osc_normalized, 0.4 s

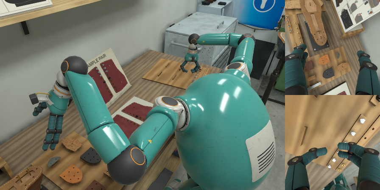R 471 -368 884, 0 0 -100, -55 -84 0, 24, tips 0 -21 130, 12 20 131, -12 20 131. L 244 625 1129, 20 54 -82, 98 -7 19, 126, tips 0 75 145, 12 -74 147, -12 -74 147. Base. Camera -338 676 1611, 64 -50 -58, -62 -79 0

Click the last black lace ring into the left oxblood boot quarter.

[0.130, -0.666, -0.008, -0.004, -0.005, -0.338, 0.61, 0.000, 0.000, 0.000, 0.000, 0.000, 0.000, 0.000, 0.000, 0.000, 0.000, 0.000, 0.000, 0.000, 0.000, 0.000, -1.00, 0.000, 0.000, 0.000, 0.000, 0.000, 0.000, 0.000, 0.000, 0.000, 0.000, 0.000, 0.000]
